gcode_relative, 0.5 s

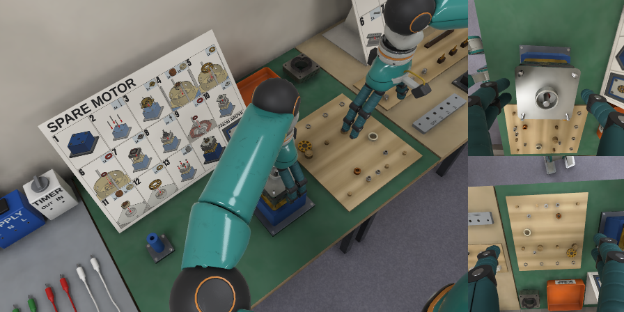R 432 -269 172, 0 1 -100, 24 97 1, 126, tips 0 -75 146, 12 74 147, -12 74 147. L 523 -46 122, 4 -3 -100, 97 -25 4, 100, tips 0 59 146, 12 -59 146, -12 -58 147. Base. Camera 277 262 778, 44 -36 -82, -75 -65 -11

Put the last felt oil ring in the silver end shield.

T2 G91 G1 X0.2 Y0.1 Z30.9 A0.0 B0.0 C0.0 S100.8
